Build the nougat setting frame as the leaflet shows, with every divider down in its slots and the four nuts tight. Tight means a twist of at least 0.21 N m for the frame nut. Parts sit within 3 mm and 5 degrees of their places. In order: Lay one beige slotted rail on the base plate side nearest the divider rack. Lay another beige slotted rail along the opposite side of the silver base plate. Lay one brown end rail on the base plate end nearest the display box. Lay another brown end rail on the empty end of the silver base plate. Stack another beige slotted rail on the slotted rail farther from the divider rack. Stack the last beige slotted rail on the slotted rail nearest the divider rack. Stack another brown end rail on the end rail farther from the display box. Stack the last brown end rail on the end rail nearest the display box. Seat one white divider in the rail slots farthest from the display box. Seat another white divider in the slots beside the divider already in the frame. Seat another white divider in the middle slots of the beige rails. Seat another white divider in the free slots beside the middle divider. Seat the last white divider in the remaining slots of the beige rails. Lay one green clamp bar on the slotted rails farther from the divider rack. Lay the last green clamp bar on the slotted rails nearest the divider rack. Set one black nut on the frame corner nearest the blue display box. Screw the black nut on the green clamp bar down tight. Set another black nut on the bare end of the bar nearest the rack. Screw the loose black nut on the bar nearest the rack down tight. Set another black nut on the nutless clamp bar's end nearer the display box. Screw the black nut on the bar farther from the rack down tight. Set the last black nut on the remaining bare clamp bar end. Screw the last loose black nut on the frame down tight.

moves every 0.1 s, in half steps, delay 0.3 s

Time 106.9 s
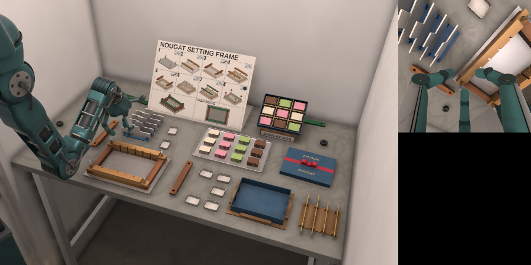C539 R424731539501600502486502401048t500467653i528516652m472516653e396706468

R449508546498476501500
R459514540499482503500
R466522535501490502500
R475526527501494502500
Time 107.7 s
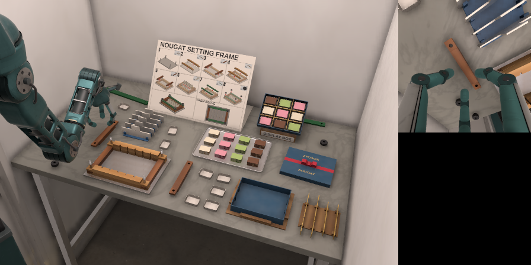C539 R405738557500600500514500401048t500467653i528516652m472516653e393703479

hold
hold
R500510500
R499524498
R501536497
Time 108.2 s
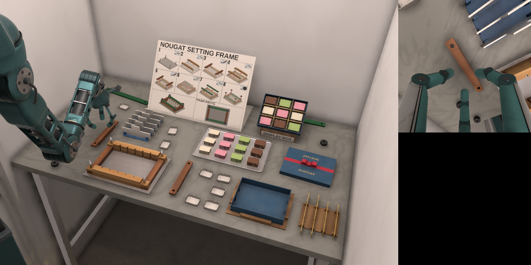C539 R404739557500600500514500401048t500467653i528516652m472516653e393703479

R501542497
R501536497
R499526498
R498520501
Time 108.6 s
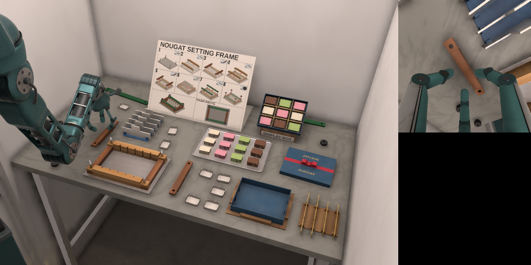C539 R404745557500600500514500401048t500467653i528516652m472516653e393704477

R498516501
R500510500
hold
hold
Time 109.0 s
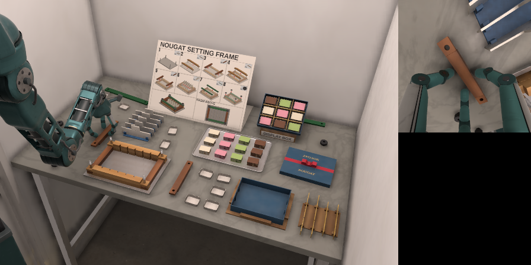C539 R404750557500600500514500401048t500467653i528516652m472516653e393704476

hold
Rt500507500i496498500m505497500
Rt500512500i491495500m510494500
Rt500513500i490494500m511494500
Rt500506499i491495500m505497499
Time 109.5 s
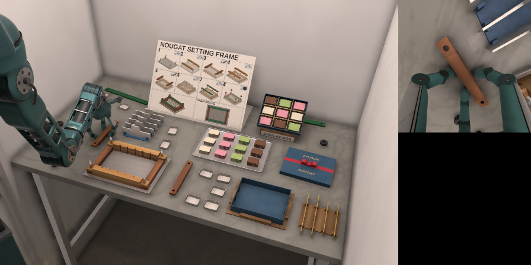C539 R404751557500600500514500401046t500469653i527516652m473516653e393704476

Ri499499499
Rt500505497i493496496m506497497
Rt500510496i487493493m512493495
Rt500512495i483490492m515492493
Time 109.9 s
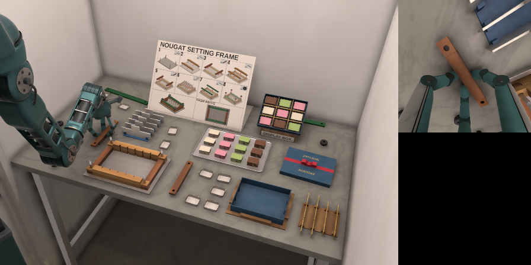C539 R404751557500600500514500401029t500478653i521512654m481511653e393704476

R500492500i483490491m512494494
R500478500i484491492m510494494
R501460497i483490492m509495495
R500446493
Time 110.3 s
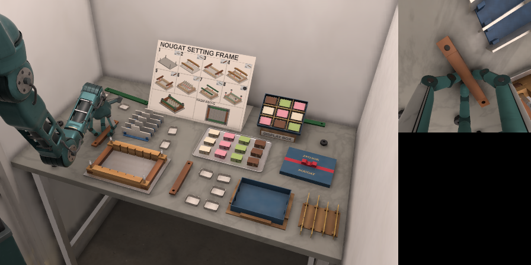C539 R404751557500600500514500401021t500484650i522513653m487508650e393704476

R502440484
R504444471
R506452455
R507462442
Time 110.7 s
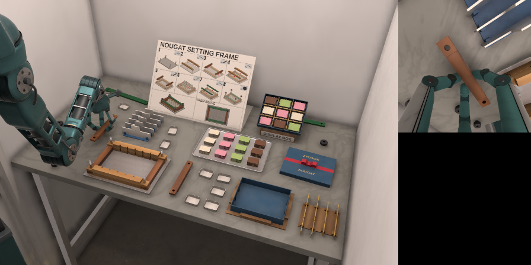C539 R404740555500600501514501401020t500485650i523513653m488507650e393704476

R507474439497498499500
R506486445
R505494458
R504500471
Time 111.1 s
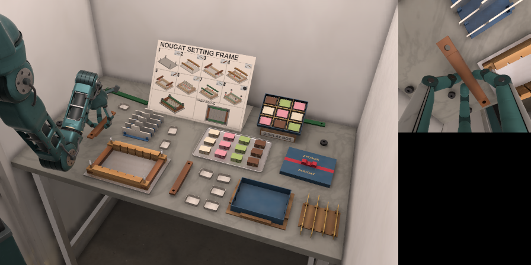C539 R406732544500600500514500401020t500485650i523513653m488507650e393706470

R504500471500498500500
R506500462
R507500449
R509500438
